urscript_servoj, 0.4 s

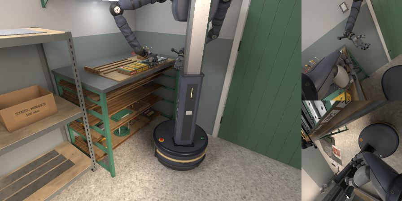R joints 30 10 -84 59 99 -77 39, 178 46 896, -97 21 8, -1 32 -95, 45, tips 15 17 124, 21 77 125, 4 77 125, -12 78 122, -27 80 109. L joints -33 70 -52 105 43 30 -16, 145 247 907, 17 -33 -93, -64 68 -35, 0, tips 18 -37 106, 19 -51 108, 7 -45 63, -10 -42 56, -22 -41 51. Torso joints 936. Base. Camera -1298 386 1314, 88 -6 -46, -7 -100 1
servoj([0.5212, 0.1728, -1.4744, 1.0278, 1.7264, -1.3414, 0.6855]) # right
rq_move(135) # right
set_thumb([0.015, 0.017, 0.124]) # right
set_index([0.021, 0.077, 0.125]) # right
set_middle([0.004, 0.077, 0.125]) # right
set_ring([-0.012, 0.078, 0.122]) # right
set_little([-0.027, 0.080, 0.109]) # right
servoj([-0.5716, 1.2293, -0.9159, 1.8362, 0.7566, 0.5202, -0.2735]) # left
rq_move(255) # left
set_thumb([0.018, -0.037, 0.106]) # left
set_index([0.019, -0.051, 0.108]) # left
set_middle([0.007, -0.045, 0.063]) # left
set_ring([-0.010, -0.042, 0.056]) # left
set_little([-0.022, -0.041, 0.051]) # left
set_torso([0.936])
set_base([0.000, 0.000, 0.0000])

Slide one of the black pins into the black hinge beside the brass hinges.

servoj([0.5213, 0.1718, -1.4746, 1.0271, 1.7263, -1.3415, 0.6862]) # right
set_thumb([0.015, 0.016, 0.124]) # right
set_index([0.021, 0.078, 0.126]) # right
set_middle([0.004, 0.076, 0.125]) # right
set_ring([-0.012, 0.077, 0.122]) # right
servoj([-0.5256, 1.2604, -0.9330, 1.8088, 0.7210, 0.5402, -0.1900]) # left
set_thumb([0.018, -0.046, 0.100]) # left
set_index([0.021, -0.043, 0.104]) # left
set_ring([-0.011, -0.042, 0.056]) # left
set_little([-0.021, -0.041, 0.052]) # left
set_base([0.000, 0.000, -0.0004])
